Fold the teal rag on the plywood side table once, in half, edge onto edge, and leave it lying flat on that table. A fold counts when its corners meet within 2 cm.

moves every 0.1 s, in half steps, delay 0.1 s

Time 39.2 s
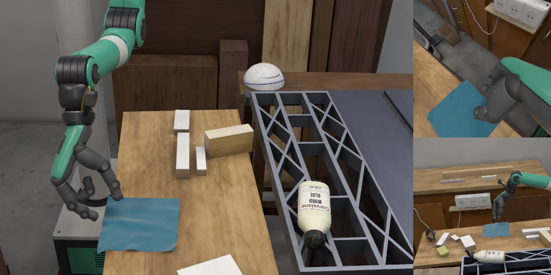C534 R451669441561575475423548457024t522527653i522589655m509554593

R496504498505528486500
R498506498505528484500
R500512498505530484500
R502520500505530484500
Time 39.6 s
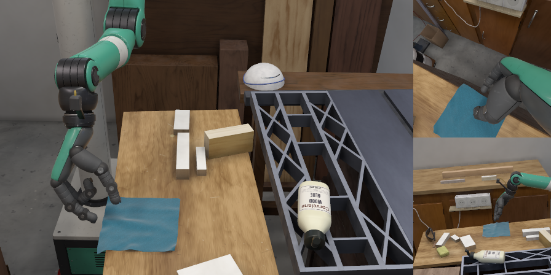C534 R451670440563569464422559477024t522527653i522589655m509554593

R506528502505528484500
R506534504503528486500
R506534504503528486500
R504522504503518492500
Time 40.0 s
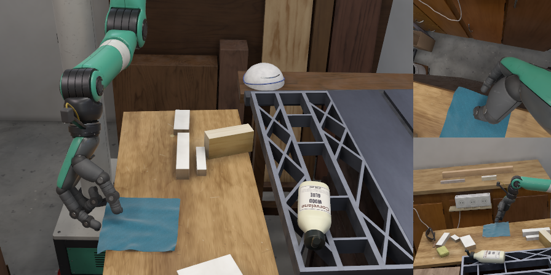C534 R452677440561563452427568496024t522527653i522589655m509554593

hold
R500500500500500500500
hold
hold
R504504500
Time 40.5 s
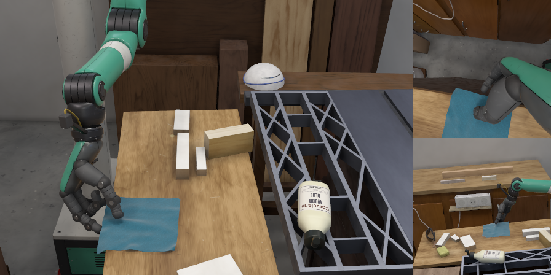C534 R452679440560561449429570501024t522527653i522589655m509554593

R508510502t500503500i501497500
R508508502t500509500i501491500
Rt500505500i501494500
Rt500505499i500495499m500500499
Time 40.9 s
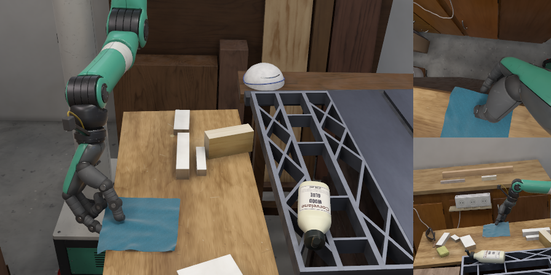C534 R453680440560562449429570501016t522532653i523583655m509554593

Rt500501500i500498500m500500501
Rt499503500i500496500
Rm500500501
Rt500504500i501497500
Rt500504499i500497499m500500499
